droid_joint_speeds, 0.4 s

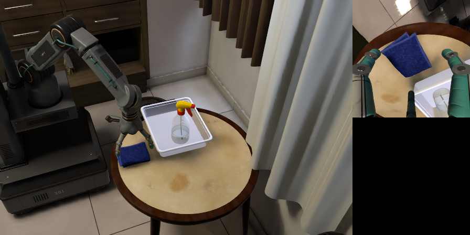R joints 57 40 89 -16 60 -100, 356 -456 565, 0 1 -100, 90 44 0, 141, tips 0 -78 147, 68 39 147, -68 39 147. Torso joints 142. Camera 131 -1451 1666, 28 67 -69, 93 -37 2

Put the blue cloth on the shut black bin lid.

[0.00, 0.01, -0.01, 0.00, 0.00, 0.00, 0.01, 0.000, 0.000, 0.000, 0.000, 0.000, 0.000, 0.000, 0.000, 0.000, 0.000]
